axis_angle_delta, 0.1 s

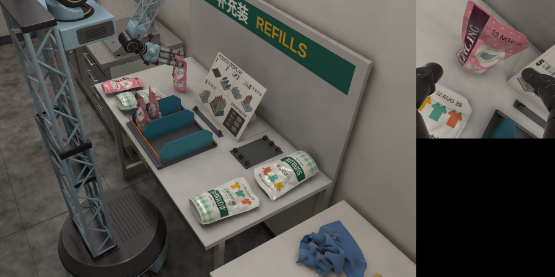R 551 216 219, 72 8 -68, 41 -85 33, 107, tips 0 -70 176, 30 124 157, 0 60 178, -30 125 157. Camera -360 -1431 1301, 44 61 -66, 81 -59 0

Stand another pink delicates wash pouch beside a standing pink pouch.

position: 0.7 -0.3 2.5; rotation: -0.47 0.47 0.74 13.9; gripper: 8.9; thumb: 0.0 0.8 0.0; index: 0.0 0.0 0.0; middle: 0.0 -1.1 0.0; ring: 0.0 0.0 0.0
